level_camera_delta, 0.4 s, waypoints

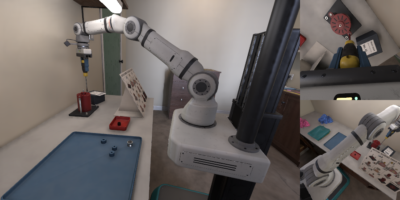R -404 114 900, 0 100 1, -75 -1 67, 31. Base. Camera 1164, 2 31 95, 100 -6 0

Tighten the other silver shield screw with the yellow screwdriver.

R500502500500516500490 B500500500
